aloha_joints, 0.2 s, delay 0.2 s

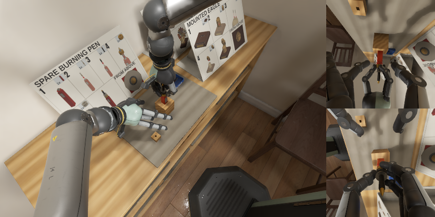R joints 84 7 -104 71 -75 -2 153, 560 -23 153, 0 -2 -100, 100 2 0, 18, tips 0 -16 144, 23 7 143, 0 20 147, -23 6 144. L joints 57 41 -76 80 -49 19 -56, 561 73 152, 1 -76 -65, 100 2 0, 49, tips 0 34 145, 23 -102 129, 0 -33 147, -23 -103 129. Torso joints 875. Base. Camera 266 284 717, 37 -37 -85, -75 -66 -5
[0.989, 0.715, -1.328, 1.403, -0.857, 0.336, -0.981, 0.39, 0.000, 0.034, 0.145, 0.023, -0.102, 0.129, 0.000, -0.033, 0.147, -0.023, -0.103, 0.129, 1.457, 0.128, -1.810, 1.239, -1.309, -0.032, 2.672, 0.14, 0.000, -0.016, 0.144, 0.023, 0.007, 0.143, 0.000, 0.020, 0.147, -0.023, 0.006, 0.144, 0.875, 0.000, 0.000, 0.000]

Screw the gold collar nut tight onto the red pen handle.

[0.989, 0.716, -1.327, 1.405, -0.856, 0.335, -0.980, 0.40, 0.000, 0.035, 0.145, 0.023, -0.102, 0.129, 0.000, -0.033, 0.147, -0.023, -0.102, 0.130, 1.457, 0.127, -1.808, 1.240, -1.308, -0.034, 2.683, 0.17, 0.000, -0.018, 0.144, 0.023, 0.008, 0.143, 0.000, 0.022, 0.147, -0.023, 0.008, 0.144, 0.875, 0.000, 0.000, 0.000]
